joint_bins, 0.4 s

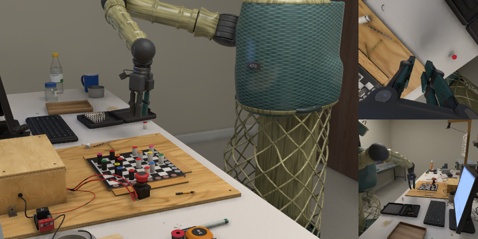R joints 113 52 58 123 -89 -76 -34, 617 -232 101, 3 -10 -99, -98 -19 -1, 26. Torso joints 629. Camera 1755 967 562, -72 -63 -29, -66 75 1

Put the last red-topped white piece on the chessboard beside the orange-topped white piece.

132 127 101 159 94 89 190 59 127
